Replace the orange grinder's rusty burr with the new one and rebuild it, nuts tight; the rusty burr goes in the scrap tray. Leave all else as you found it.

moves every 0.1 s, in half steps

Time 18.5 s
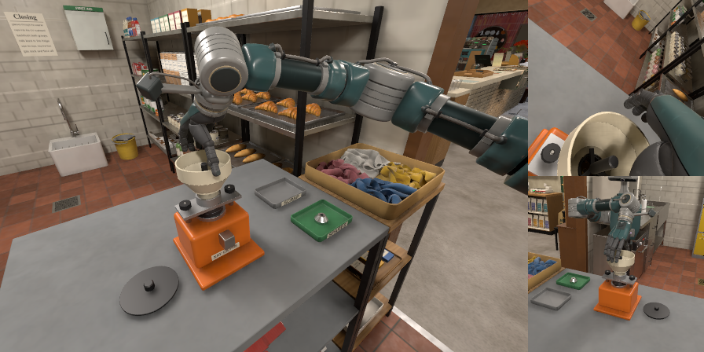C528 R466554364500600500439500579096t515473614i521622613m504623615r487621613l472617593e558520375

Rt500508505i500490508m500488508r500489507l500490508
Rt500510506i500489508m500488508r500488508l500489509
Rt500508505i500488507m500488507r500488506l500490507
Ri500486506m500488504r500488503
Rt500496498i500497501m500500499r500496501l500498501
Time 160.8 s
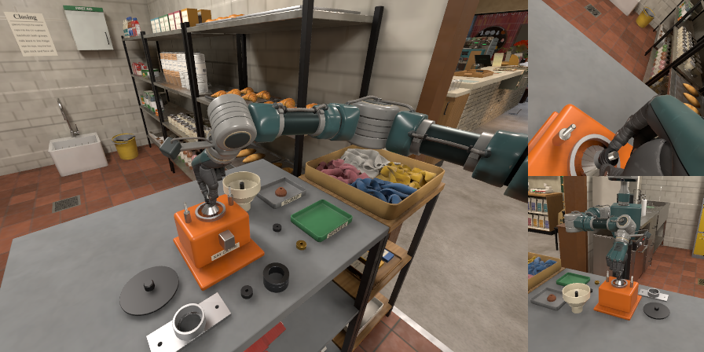C528 R467577365500600499438500579006t515532624i515561626m507544565r490542557l479541552e559538380

R502510496
R502510496
R500508497
hold
hold
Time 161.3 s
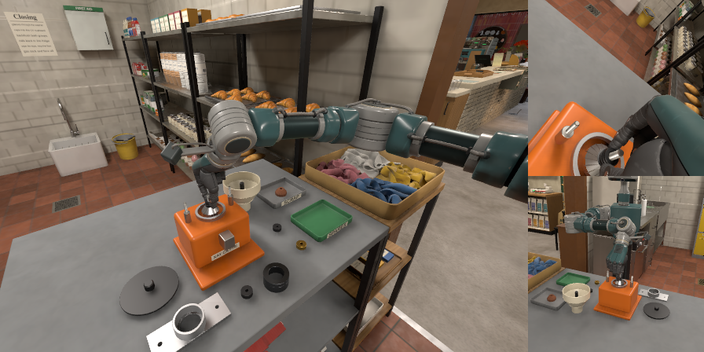C528 R467579365500600500438500579006t515532624i515561626m507544565r490542557l479541552e559539380

Rt502506499i501494499
Rt500502500i500498500
Rt500499500i500501500
Rt500499500
Rt500498499i500502499
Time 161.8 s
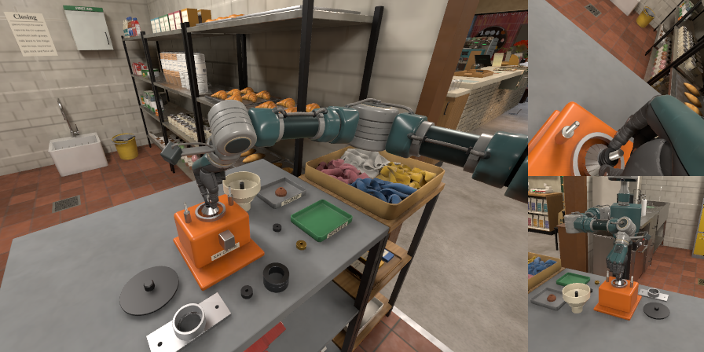C528 R467579365500600499438500579008t515530625i515562626m507544565r490542557l479541552e559539380

Rt500498500i500502500
Rt500495500i499506500m500500501r500500501l500500501
Rt500493500i500508500m500501503r500498503l500499504
Rt500495500i500506500m499500504r500498504l500499503
Rm499500504r500499503l500500503
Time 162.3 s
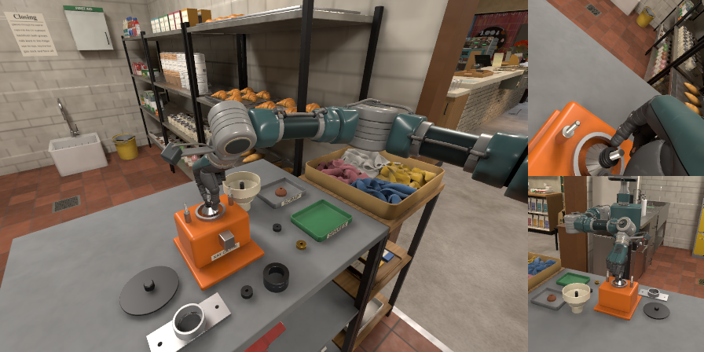C528 R467579365500600499438500579019t515524624i515570626m507545568r490541560l478540555e559539380

Rr500500502l500500503
Rm500500502r500500502l500500502
R500496497m500500502r500500502l500500502
R502486496m500500502r500500502l501500501
R502474496m500500502r500500502
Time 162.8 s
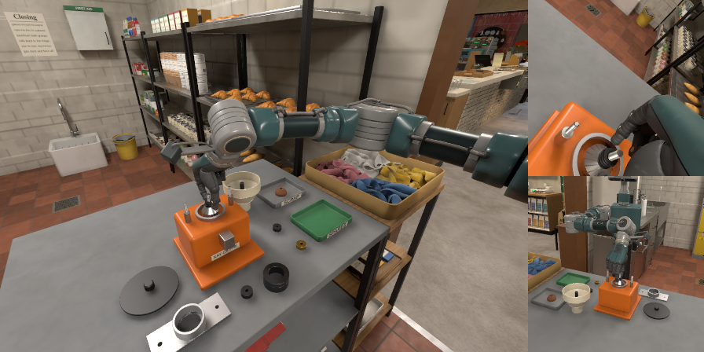C528 R467578365500600499438500579019t515523624i515571626m506544571r490541564l478540558e559539380

R502462496m500500502r500500502
R503454497t500498500i499501499m500500502l500499501
R507456493t500493500i499507499
R517466486499500501500t500487500i500512500m500500501e507482504
R537486473497500503500t500484500i500516500e522490517
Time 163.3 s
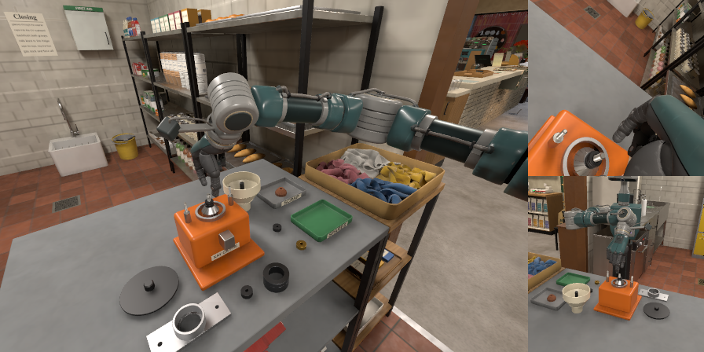C528 R469568364499600499438500579029t515517624i515577625m506544574r490541566l478539559e560534380

R559504460498502504500t500486500i500513500l501500500
R570526452498500504500
R573540449496500504500
R573550449496500504500
R570556449496500504500e528536520
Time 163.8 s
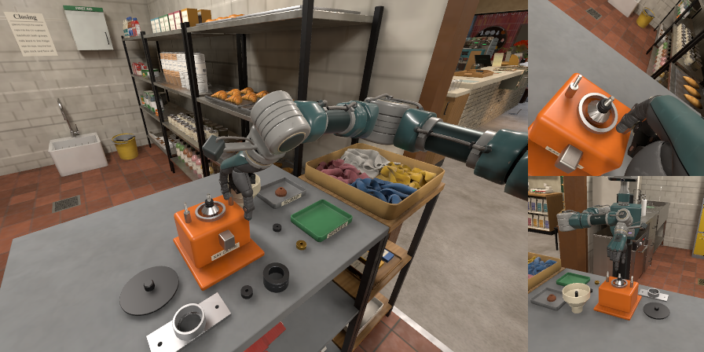C528 R486575352494600496439499579049t515503624i515590625m506544574r490541566l479539559e569539387

R569560451496500504500
R566564453496500504500
R560570456496500504500e521544510
R555576462496500504500e521540510
R537572473e515542505
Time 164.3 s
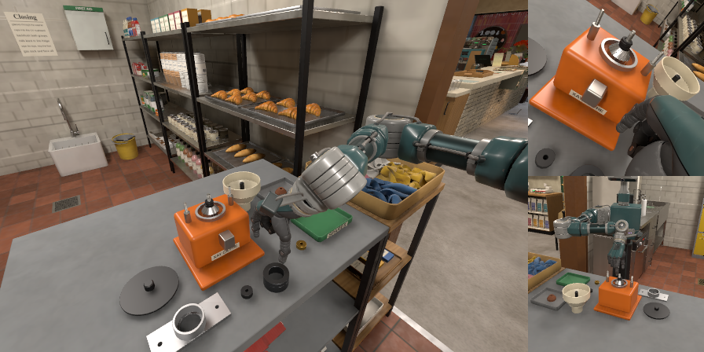C528 R503593341489599493439499579049t515503624i515590625m506544574r490541566l479539559e575549390

R523560484496500501500e515536505
R510536490e510522502
hold
hold
hold
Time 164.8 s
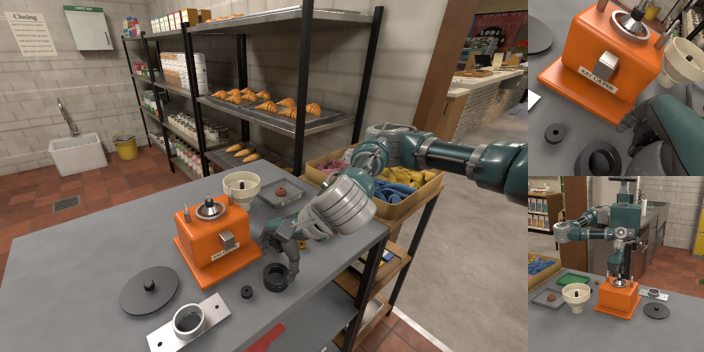C528 R506601339489599491439500579049t515503624i515590625m506544574r490541566l479539559e576555391

R499510499
R500522500
R501532499
R500534497
R500530497
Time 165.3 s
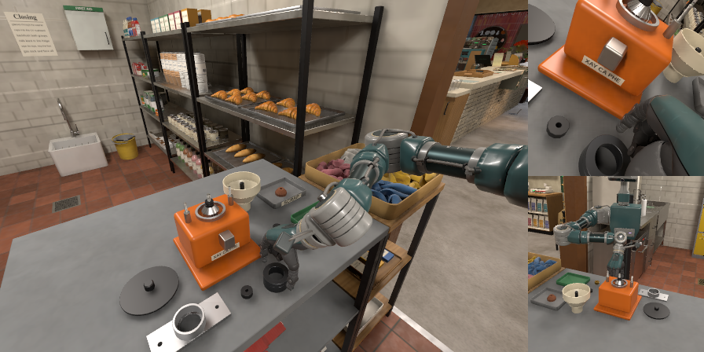C528 R506608339489599491439501579049t515503624i515590625m506544574r490541566l479539559e577558390

R500520497
R503512497
hold
hold
Rt500503500i500497500
Rt500505500i500494500
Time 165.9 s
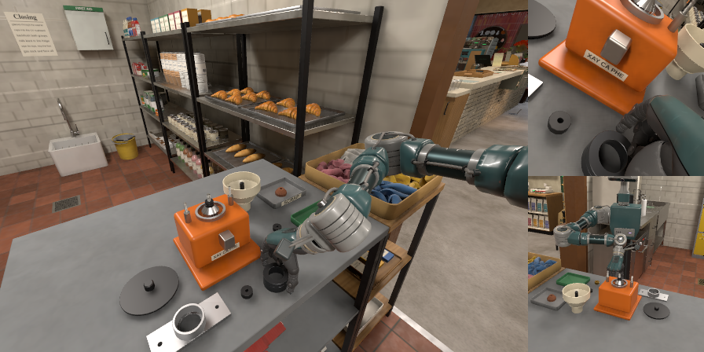C528 R506610339489599491439501579047t515504624i515589625m506544574r490541566l479539559e577560390

hold
Rt500505500i500494500
Rt500504500i500495500
Rt500504500i500495500
Rt500504500i500495500
Rt500504500i501500500
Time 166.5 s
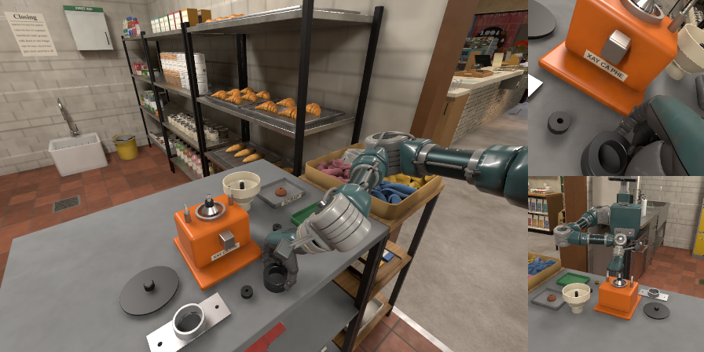C528 R506610339489599491439500579036t515511624i515581625m506544574r490541566l479539559e577560390

Rt501500500i500499500
Rt502518498i502481497m500500499r500500499l500500499
Rt503536492i504463490m500500497r500500497l500500497
Rt504548484i506453482
Rm500500497r500500497
Rt505550482i507453480m500500497r500500497l501501498
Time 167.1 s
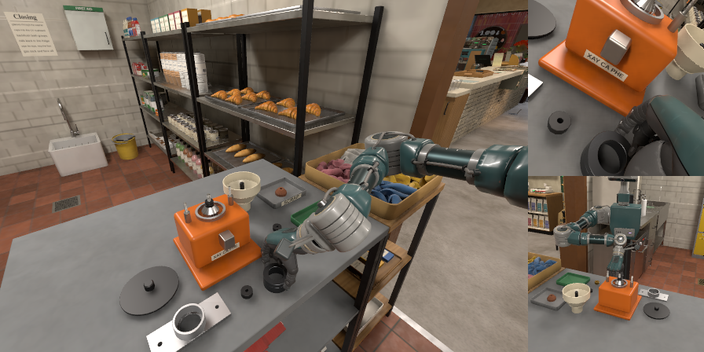C528 R506610339489599491439501579032t515514624i517578625m506544571r490540563l479539557e577560390

Ri505452479m500500497l501501498
Rt506548482i506451479m500500497r500500497l501501498
R499498499t505546483m500500497l500500498
R499494499i507449479m500500497r500501497l500500498
R499472499
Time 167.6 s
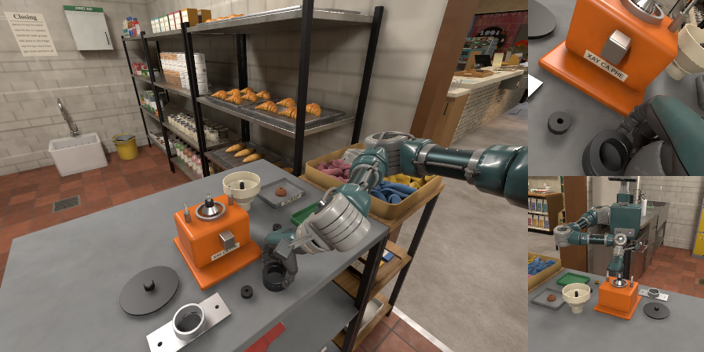C528 R506610339489599491439501579031t515516624i514581625m506544566r490541559l479540553e577560390

R497446497m500500497r500501498l500501498e494470503
R490418504e491452503
R480400511e491442503
R467396520m500501499r500501499l500501499e491440503
R456402526
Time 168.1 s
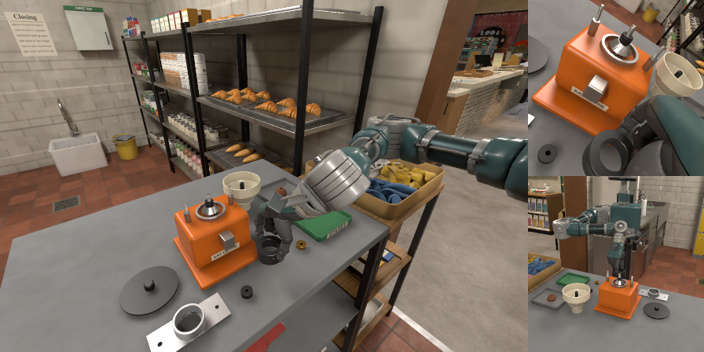C528 R502589342489599491439500579031t515516624i514581625m506544563r490542557l478541551e575548391

R445412533
R435418540
R428432546
R422440549501500501500e478468485
R420452552e469472479
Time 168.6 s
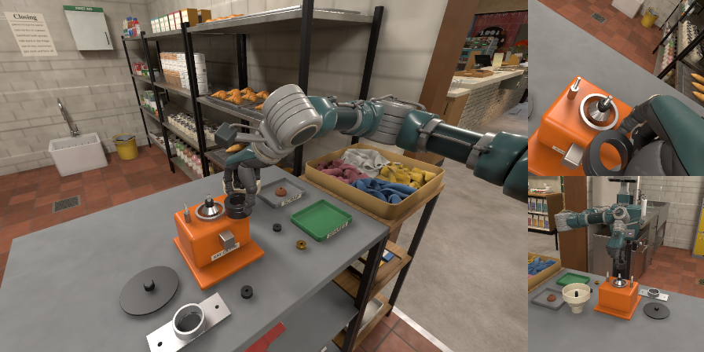C528 R484570354490599491439501579032t515516624i514581625m506545563r490542556l478542551e570538388

R417464552e467482477
R427482545e469490477
R444498537
R468520519
R490542504
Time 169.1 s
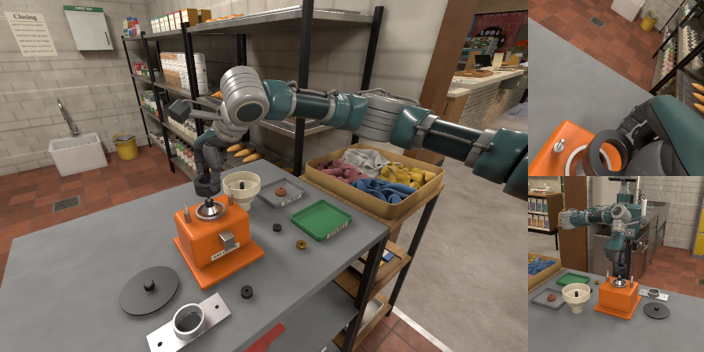C528 R467567365489599491439501579032t515516624i514581625m506545563r490542556l478542551e563535383

R500556497
R501556499
R500534497
hold
R502498496
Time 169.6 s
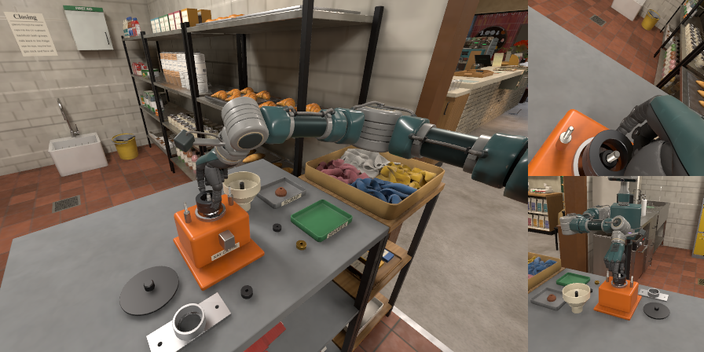C528 R467577365489599491439500579032t515516624i514581625m506545563r490542556l478542551e564541384

hold
hold
Rt503545483r499501500
R502500496
R503504497497500503500
R503506497497500506500
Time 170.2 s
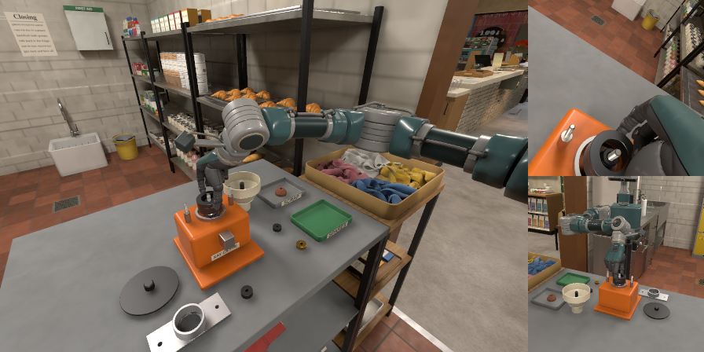C528 R467578365488599490439500579032t513516624i514581625m506545563r490543556l478542551e565542384

R503506497
R502506496
R500506497
R500508497
R501510499
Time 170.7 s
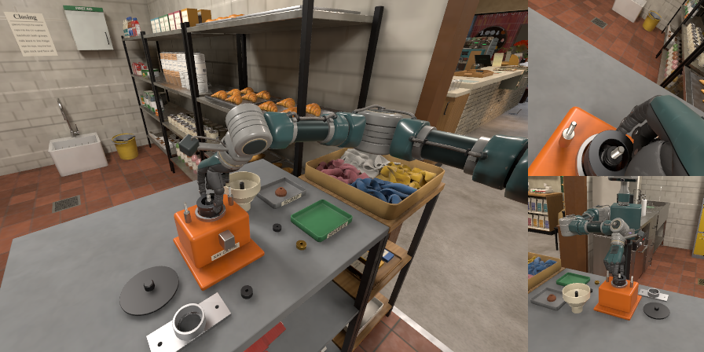C528 R467580364486598490439500579032t513516624i514581624m506545563r490543556l478542551e565544385

R501510499
R501496499
hold
hold
R501498499
Rt506545483
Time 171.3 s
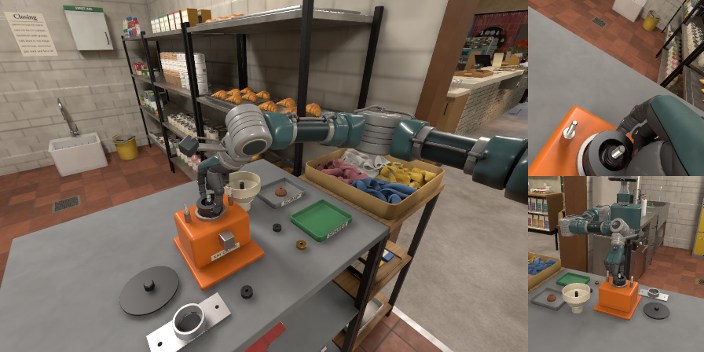C528 R467580364486599490439500579032t513516624i514581624m506545563r490543556l478542551e565544385

hold
hold
R502498496501500499500
R500500494
R500504494
